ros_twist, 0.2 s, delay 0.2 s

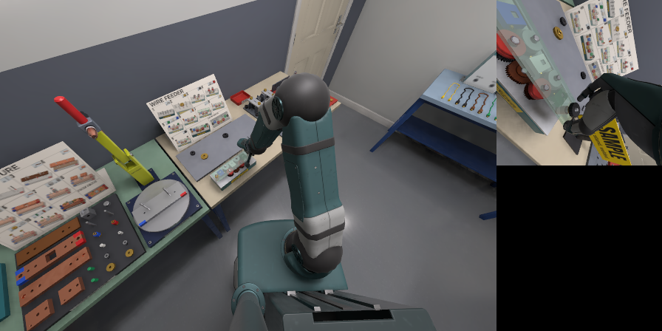R 556 157 100, 27 -27 -92, 70 71 0, 33, tips 15 14 124, 15 79 126, 7 43 73. Base. Head -2 57. Camera 10 171 804, 54 -1 -84, -3 -100 0

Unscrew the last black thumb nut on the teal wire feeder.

twist: {linear: {x: -0.011, y: -0.006, z: -0.001}, angular: {x: 0.27, y: 0.15, z: -0.35}}
gripper: {position: 0.032}
thumb: {thumb_x: 0.000, thumb_y: 0.000, thumb_z: 0.000}
index: {index_x: 0.000, index_y: 0.000, index_z: 0.000}
middle: {middle_x: 0.000, middle_y: 0.000, middle_z: 0.000}
cmd_vel: {linear: {x: 0.000, y: 0.000}, angular: {z: 0.00}}
head: {pan: 0.00, tilt: 0.00}
